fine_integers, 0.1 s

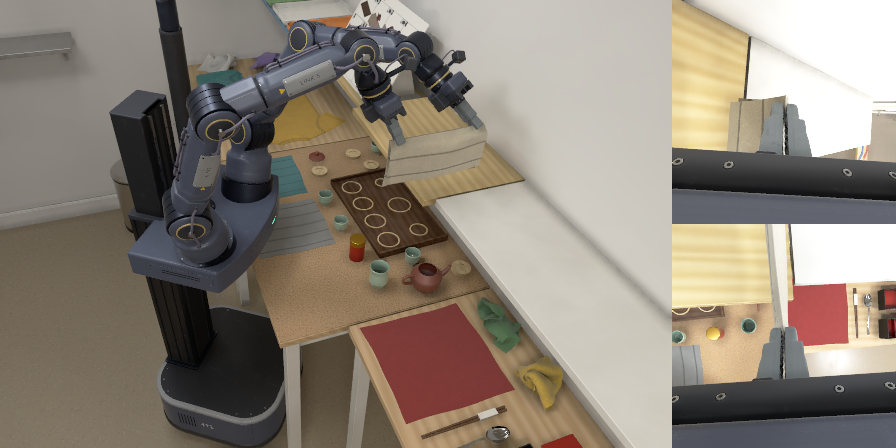R 534 -49 1357, 43 12 -89, 57 -80 17, 2. L 695 79 1354, 76 -21 -61, 41 -57 71, 2. Base. Camera 658 -1090 1993, -18 74 -65, 96 27 3
53436,-4930,135738,28720,9761,7193,215,69477,7946,135352,21971,9826,9135,224,0,0,0

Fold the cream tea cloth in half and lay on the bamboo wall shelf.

53399,-4874,135751,28713,9767,7195,0,69489,8033,135348,21970,9837,9155,0,3939,2002,2
